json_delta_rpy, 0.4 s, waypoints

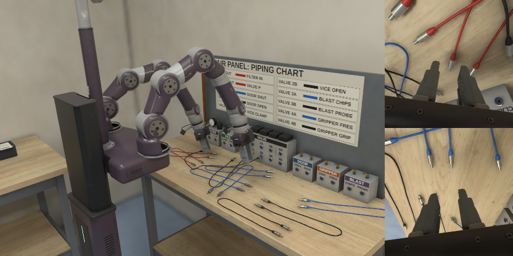R 434 -333 143, 6 -24 -97, 98 20 1, 32. L 521 32 57, 18 -22 -96, 76 65 0, 32. Base. Camera -624 -1283 802, 59 73 -34, 76 -64 -6

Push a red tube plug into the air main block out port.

{"right": {"position": {"x": -0.1, "y": 0.2, "z": -0.1}, "rotation": {"roll": -0.2, "pitch": -0.1, "yaw": 0.2}}, "left": {"position": {"x": 5.6, "y": -2.4, "z": -11.7}, "rotation": {"roll": 0.2, "pitch": 0.2, "yaw": 0.7}}, "base": {"forward": 0.8, "left": 0.2, "turn_left": 0.0}}
